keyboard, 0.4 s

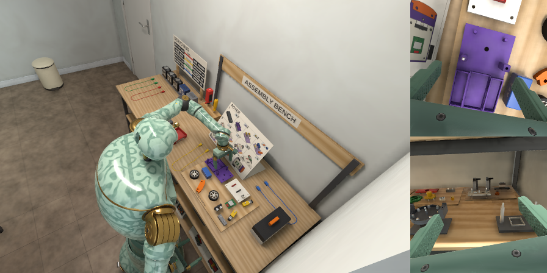R 56 1299 351, 82 7 56, 56 -19 -80, 110. L 208 1084 779, 14 97 -21, -82 0 -57, 103. Base. Camera 2033, 7 74 67, 100 -9 0

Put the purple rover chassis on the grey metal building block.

L> a4 f11 s1
